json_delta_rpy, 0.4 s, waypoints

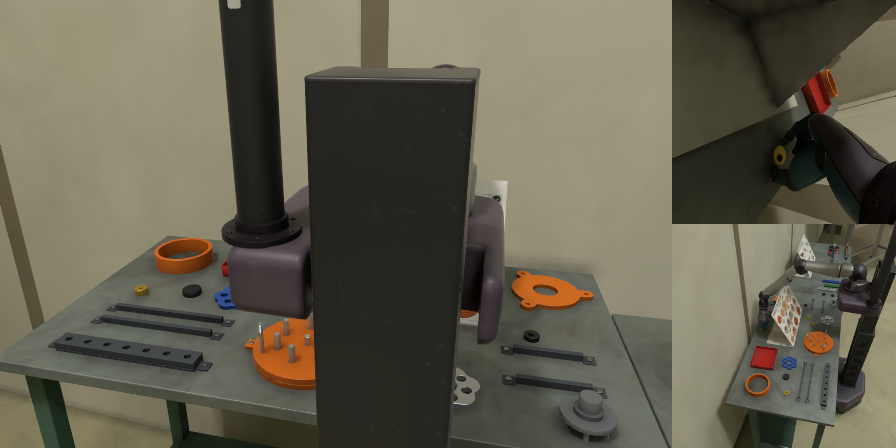R 644 172 15, 26 16 -95, -53 85 0, 22, tips 15 21 125, 15 73 125, 6 44 74, -10 40 66, -21 39 60. Base. Camera -558 -82 586, 89 27 -36, 28 -96 -1

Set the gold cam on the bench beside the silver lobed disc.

{"arm": {"position": {"x": 0.5, "y": -0.2, "z": -2.0}, "rotation": {"roll": 0.0, "pitch": -0.1, "yaw": 0.0}, "grip": 0.15, "thumb": {"thumb_x": 0.0, "thumb_y": 6.1, "thumb_z": 0.0}, "index": {"index_x": -1.0, "index_y": -3.9, "index_z": 0.0}, "middle": {"middle_x": -0.1, "middle_y": 0.1, "middle_z": -0.2}, "ring": {"ring_x": -0.1, "ring_y": 0.2, "ring_z": -0.8}, "little": {"little_x": 0.3, "little_y": 0.0, "little_z": 0.1}}}
